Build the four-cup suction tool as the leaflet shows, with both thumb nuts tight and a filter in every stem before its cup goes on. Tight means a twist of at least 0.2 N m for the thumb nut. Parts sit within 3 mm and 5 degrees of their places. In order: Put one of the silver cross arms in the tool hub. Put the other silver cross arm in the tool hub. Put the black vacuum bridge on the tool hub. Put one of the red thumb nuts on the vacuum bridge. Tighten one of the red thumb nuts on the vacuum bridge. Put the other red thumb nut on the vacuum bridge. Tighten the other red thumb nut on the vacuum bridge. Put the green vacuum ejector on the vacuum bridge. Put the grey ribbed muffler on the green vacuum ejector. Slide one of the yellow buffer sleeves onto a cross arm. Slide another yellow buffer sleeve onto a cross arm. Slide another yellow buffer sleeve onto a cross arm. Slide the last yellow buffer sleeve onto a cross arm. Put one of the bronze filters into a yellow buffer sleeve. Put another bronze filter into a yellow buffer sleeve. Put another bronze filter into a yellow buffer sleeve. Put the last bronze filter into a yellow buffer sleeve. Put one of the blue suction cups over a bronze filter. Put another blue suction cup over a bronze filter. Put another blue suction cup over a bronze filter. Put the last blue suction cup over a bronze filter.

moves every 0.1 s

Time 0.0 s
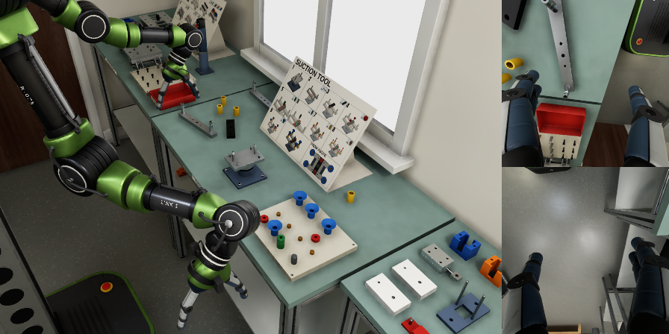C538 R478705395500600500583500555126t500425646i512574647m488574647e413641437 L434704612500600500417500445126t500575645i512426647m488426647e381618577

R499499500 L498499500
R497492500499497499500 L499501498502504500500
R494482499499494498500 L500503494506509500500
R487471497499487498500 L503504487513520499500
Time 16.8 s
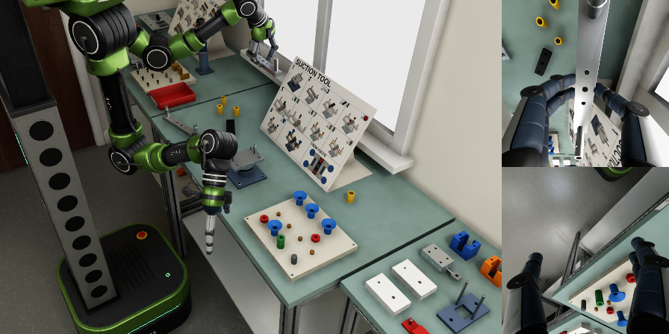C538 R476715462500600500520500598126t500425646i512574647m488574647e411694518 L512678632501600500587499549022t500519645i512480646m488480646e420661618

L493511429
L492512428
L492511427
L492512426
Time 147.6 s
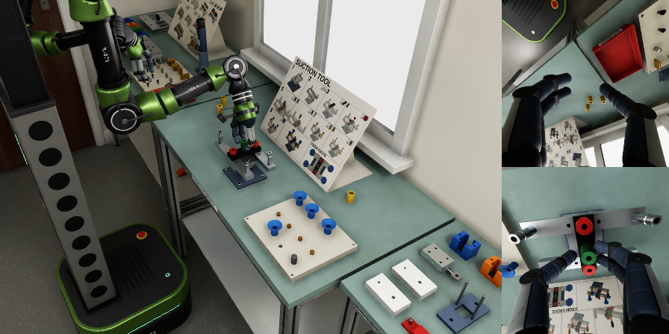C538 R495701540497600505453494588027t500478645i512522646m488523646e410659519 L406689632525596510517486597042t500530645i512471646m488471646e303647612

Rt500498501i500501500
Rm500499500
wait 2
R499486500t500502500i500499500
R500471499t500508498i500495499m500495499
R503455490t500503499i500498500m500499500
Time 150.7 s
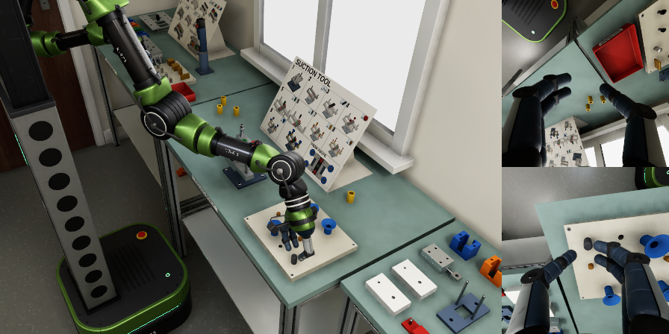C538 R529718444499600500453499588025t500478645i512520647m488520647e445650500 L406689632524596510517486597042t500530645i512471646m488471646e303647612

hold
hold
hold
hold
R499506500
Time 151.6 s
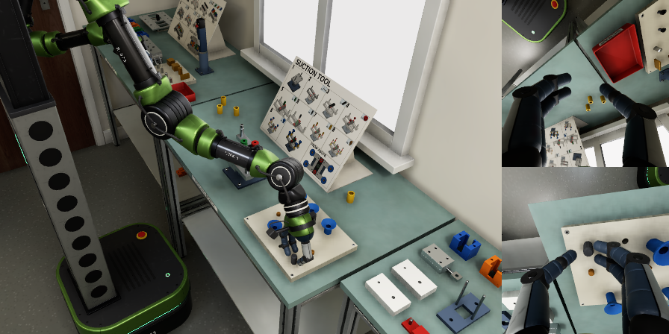C538 R528723444500600500453500588025t500478645i512520647m488520647e446649500 L406689632524596510517486597042t500530645i512471646m488471646e303647612

hold
R499502500500499499500
hold
R499499500
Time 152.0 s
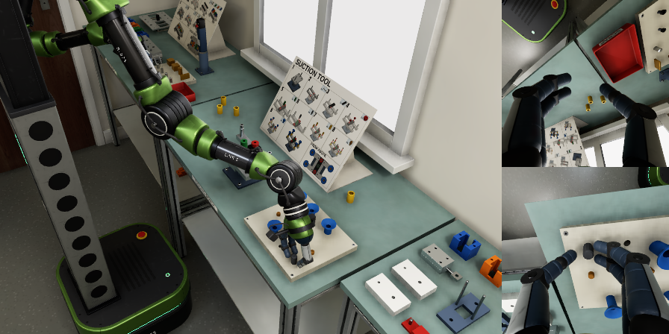C538 R528724444500600500452500588025t500478645i512520647m488520647e446649500 L406689632524596510517486597042t500530645i512471646m488471646e303647612

hold
Rt500508500i500495500m500494500
Rt500510500
Rt500505500i500495500m500494500
R499498501t500505500i500495500m500494500
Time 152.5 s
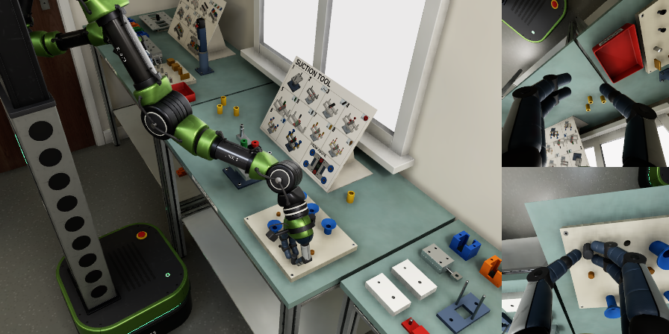C538 R528724444500600500452500588012t500486645i512516647m488515647e446649500 L406689632524596510517486597042t500530645i512471646m488471646e303647612

Ri500495500m500495500
Rt500502499i500498499m500498499
Rt500509496i500493497m500493497
Rt500515493i500488495m500489495
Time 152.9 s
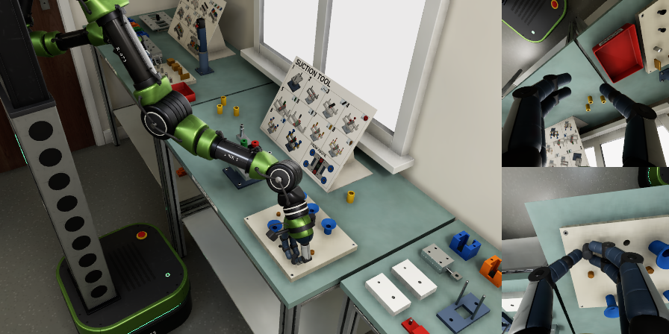C538 R529724444500600500452500588007t500488645i512513646m488511646e446649500 L406689632524596510517486597042t500530645i512471646m488471646e303647612

hold
Rt500513494i500488495
Ri500487495
Rt500512495
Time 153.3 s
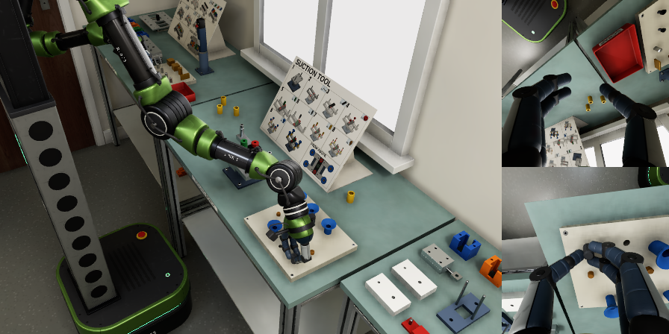C538 R529724444500600500452500588004t500491644i512513646m488509646e446649500 L406689632524596510517486597042t500530645i512471646m488471646e303647612

Rt500511495
hold
R499497500i500488495m500493497
R499488500
R498477500
R498461503
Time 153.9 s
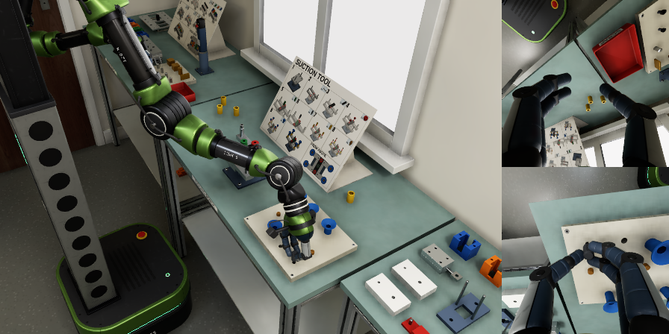C538 R528720444500600500452500588004t500491644i512513646m488509646e445650500 L406689632524596510517486597042t500530645i512471646m488471646e303647612

R496448509
R492442522
R486444534501499501500
R479456548
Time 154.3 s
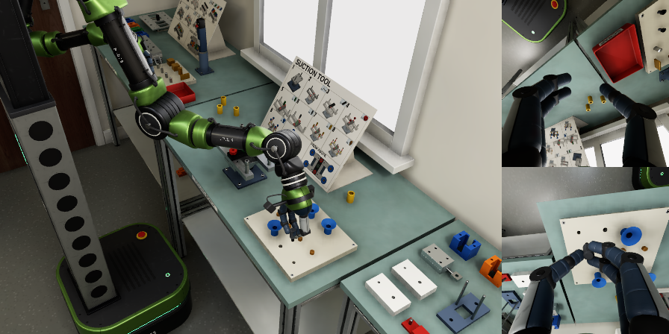C538 R526703451501600500452500588004t500491644i512513646m488509646e441652503 L406689632524596510517486597042t500530645i512471646m488471646e303647612

R475467557502498501500
R472477563502498501500
R472482565502498501500
R473483566502498502500
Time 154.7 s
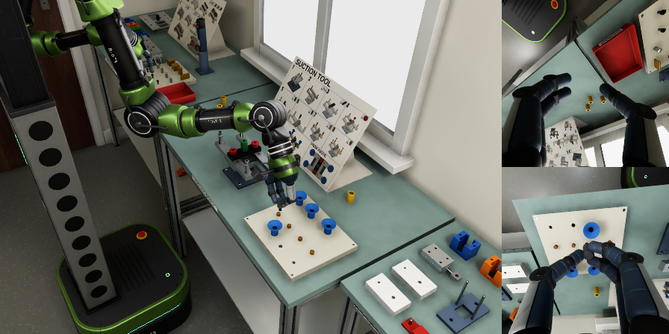C538 R519695471500600501450499587003t500491644i512513646m488509646e431656511 L406689632524596510517486597042t500530645i512471646m488471646e304647612

R474484567
R475485566502498501500
R476488565502498501500
R475489565503498501500
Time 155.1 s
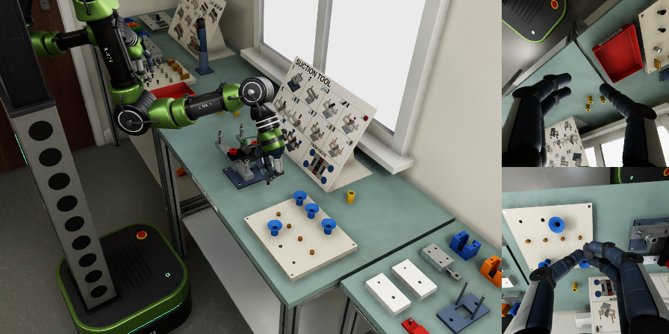C538 R512691492499600503448497585003t500491644i512513646m488509646e422658517 L406689632524596510517486597042t500530645i512471646m488471646e304647612

R474488566
R473487567503498501500
R472486568t500510496i500487495
R472486568502498502500
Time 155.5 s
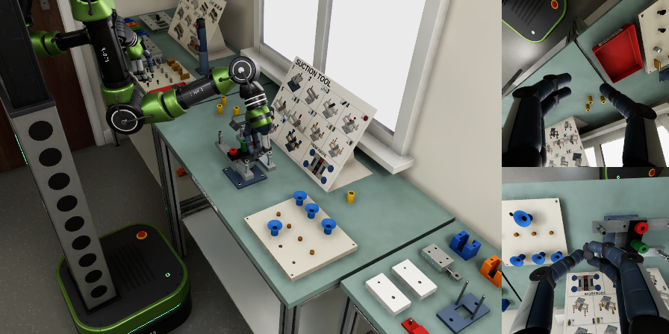C538 R504687513499600505446495584003t500491644i512513646m488509645e415659519 L406689632524596510517486597042t500530645i512471646m488471646e304647612

R473488568502499502500
R474491568502499501500
R476496565502499501500m500494498
R481507550502499501500
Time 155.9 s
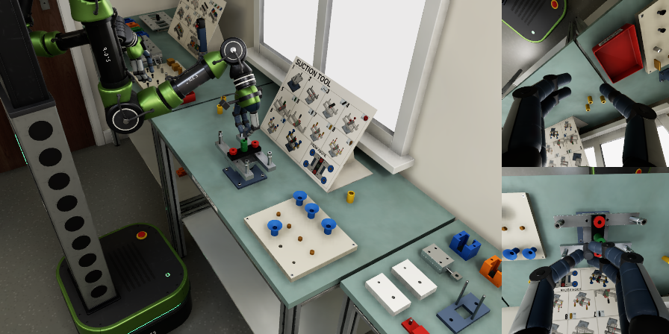C538 R496684534498600506445494584003t500490644i512513646m488509646e412659520 L406689632524596510517486597042t500530645i512471646m488471646e303647612

R487517532502499501500
R493518516
Rt500509496i500488495m500495498
hold
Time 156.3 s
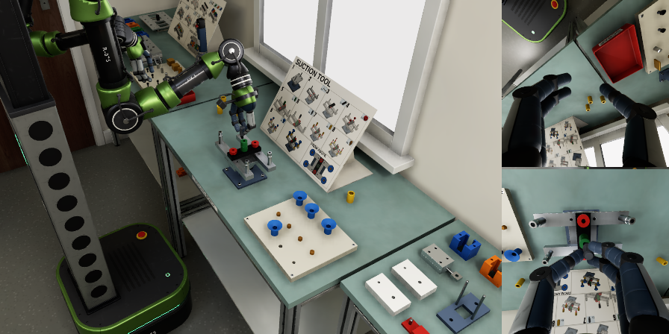C538 R494689540497600507445493583004t500490644i512513646m488509646e411659519 L406689632525596510517486597042t500530645i512471646m488471646e303647612

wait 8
R500500499
hold
hold
hold
hold
R501500499499500499500
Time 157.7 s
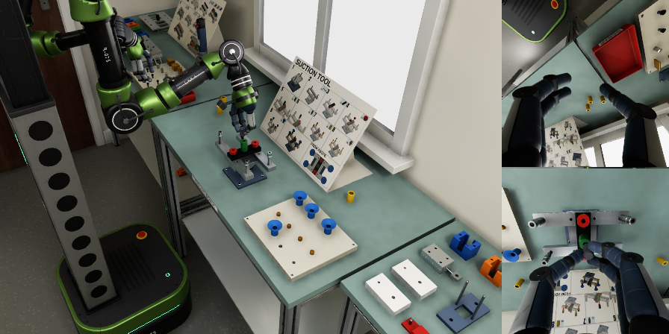C538 R494689540497600507445492583004t500490644i512513646m488509646e411659519 L406689632525596510517486597042t500530645i512471646m488471646e303647612

R502501499498500498500
R503503499
R502504499499500498500
R500506499
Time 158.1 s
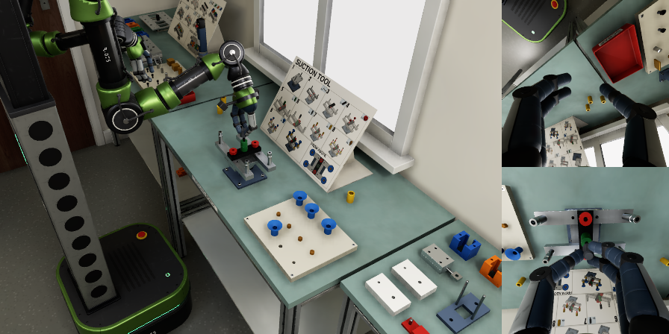C538 R495690540499600505445495583004t500490644i512513646m488509646e411659519 L406689632525596510517486597042t500530645i512471646m488471646e303647612

R499506499
R499507500
R499507500
R499508500
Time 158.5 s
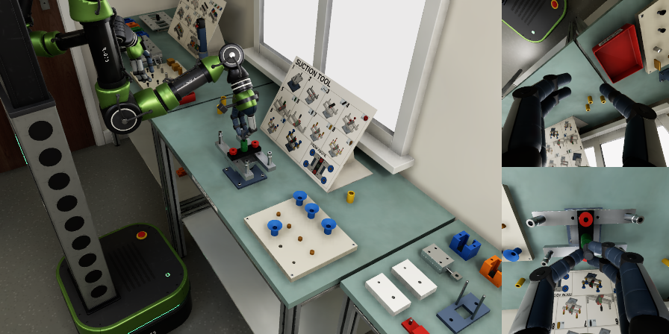C538 R495692540499600505445495583003t500490644i512513646m488509646e410659519 L406689632525596510517486597042t500530645i512471646m488471646e303647612

R499508499
R499509499
R499509499i500487494
R500499500
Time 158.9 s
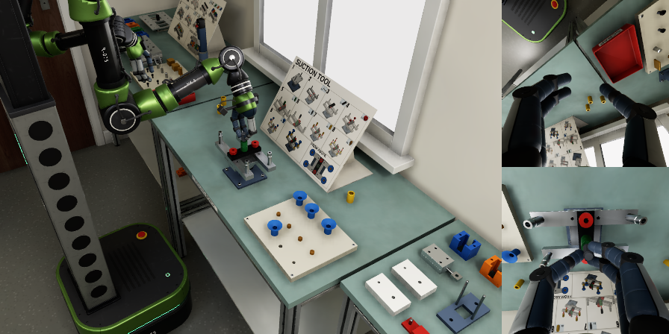C538 R495694540499600505445495583003t500490644i512512646m488509645e409659519 L405689632525596510517486597042t500530645i512471646m488471646e303647612

hold
hold
R500497499
R499497499
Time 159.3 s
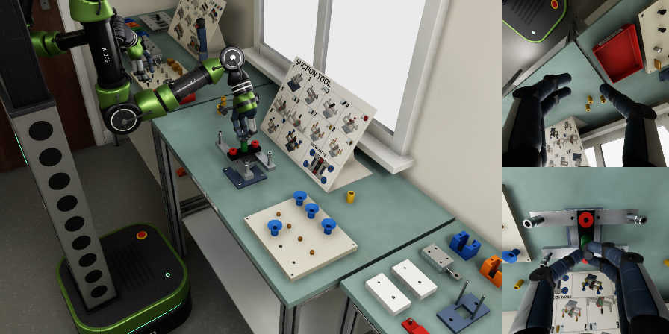C538 R495694540499600505445495583004t500490644i512512646m488509646e410659519 L406689632524596510517486597042t500530645i512471646m488471646e303647612

hold
hold
R499500499
R499503499
R499505499
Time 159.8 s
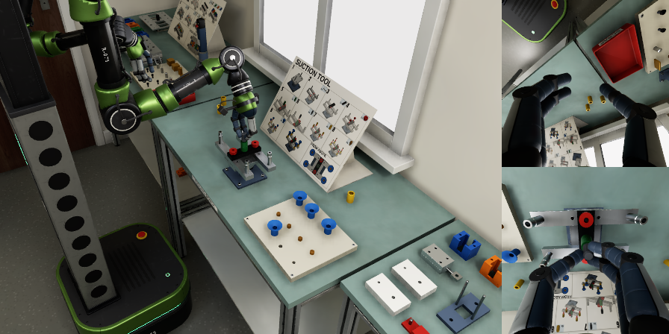C538 R495694540499600505445495583004t500490644i512512646m488509646e409659519 L406689632524596510517486597042t500530645i512471646m488471646e303647612

R499507499
R499508499t500511495i500486494
R499506499m500494498
R499502499
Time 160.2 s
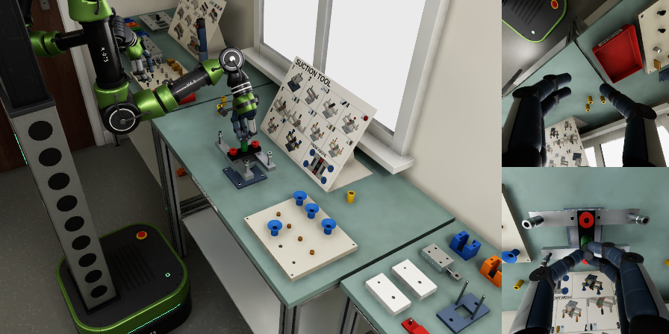C538 R495695540500600506445495583003t500490644i512512646m488509645e409659519 L405689632525596510517486597042t500530645i512471646m488471646e303647612

R499498500t500512495i500485494
hold
R499498500i500485493
hold
hold
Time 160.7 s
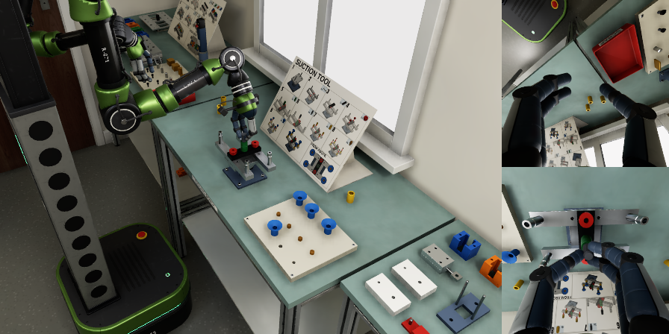C538 R495694540499600505445495583003t500490644i512512646m488509646e409659519 L406689632524596510517486597042t500530645i512471646m488471646e303647612

Rt500511496i500486494
Rt500509496i500489495m500496498
Rt500503498i500496498m500498499
Rt500499500i500501500m500501500
Rt500498500i500502500m500502500
Rt500497500i500503500m500503500
Rt500496500i500504500m500505500
Rt500493500i500507500m500510500
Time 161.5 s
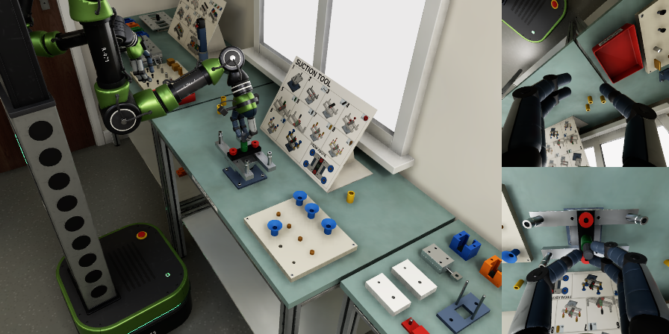C538 R495694540499600505445495583012t500486644i512517646m488513646e409659519 L406689632525596510517486597042t500530645i512471646m488471646e303647612

Rt500493501i500508500m500511501
Ri500503501
Rt500497501i500500501m500503501
Ri500498500m500499500
hold
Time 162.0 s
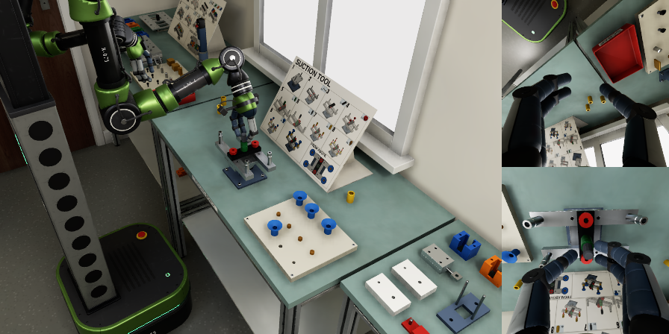C538 R495694540499600505445495583024t500480646i512521647m488521647e409659519 L406689632525596510517486597042t500530645i512471646m488471646e303647612

Rm500499500
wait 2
R499485500t500494500i500505500m500505500
R499473504500499500500
R498466519500496500500
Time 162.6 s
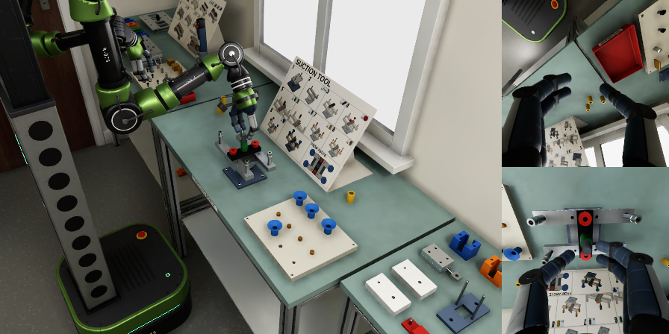C538 R495689541499600505444495583032t500475646i512524646m488524647e410659519 L406689632525596510517486597042t500530645i512471646m488471646e303647612

R495472537500493500500
R492489554499489499500
R490508564499487499500
R490521569499484499500
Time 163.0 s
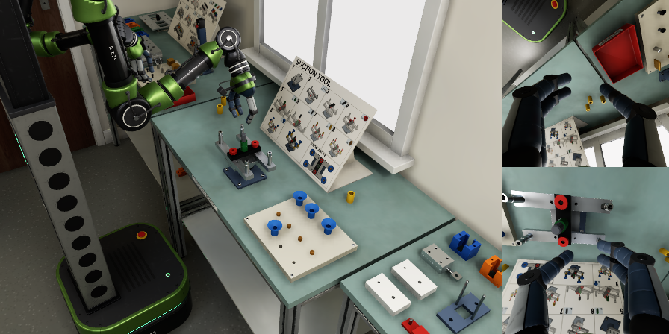C538 R494686557500600504435497576034t500474646i512525646m488525647e415658522 L406689632524596510517486597042t500530645i512471646m488471646e303647612

R492526571500483500500
R493528572500481500500
R494529572500481499500
R494530571500480499500
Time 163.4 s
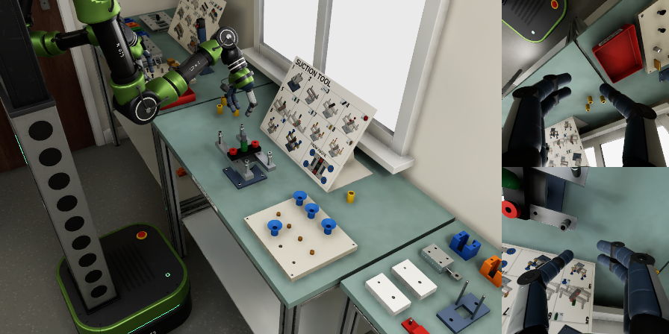C538 R492695580499600502421498562034t500474646i512525646m488525647e419658528 L406689632524596510517486597042t500530645i512471646m488471646e303647612

R493531570500480499500
R491531569500480499500
R489531570500480499500
R489531570500481499500
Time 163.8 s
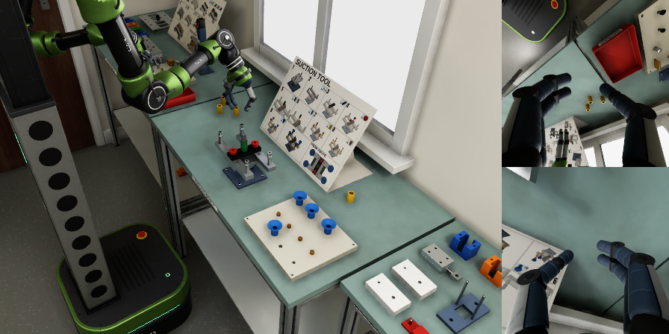C538 R490705602500600501410499543034t500474646i512525646m488525647e424656538 L406689632524596510517486597042t500530645i512471646m488471646e303647612

R489531570500482500500
R489531569500483500500
R489530566500485500500
R490526557501488500500
